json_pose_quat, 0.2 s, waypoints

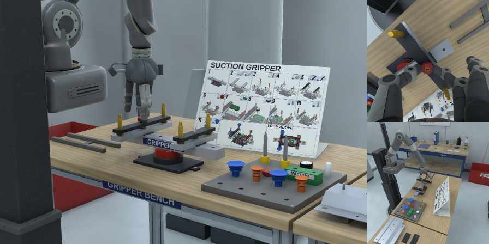R 484 80 140, 2 3 -100, 65 76 3, 24, tips 0 -26 175, 30 100 175, 0 21 177, -30 99 175. Base. Camera -924 -1084 555, 79 57 -24, 58 -81 -1
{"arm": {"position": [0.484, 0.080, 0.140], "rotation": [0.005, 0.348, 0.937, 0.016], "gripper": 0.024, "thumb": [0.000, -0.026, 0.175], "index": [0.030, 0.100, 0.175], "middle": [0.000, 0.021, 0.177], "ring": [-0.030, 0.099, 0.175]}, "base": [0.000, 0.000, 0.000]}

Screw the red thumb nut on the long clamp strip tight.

{"arm": {"rotation": [0.006, 0.409, 0.912, 0.015], "gripper": 0.009, "thumb": [0.000, -0.009, 0.169], "index": [0.030, 0.099, 0.175], "middle": [0.000, -0.005, 0.167], "ring": [-0.030, 0.098, 0.176]}}
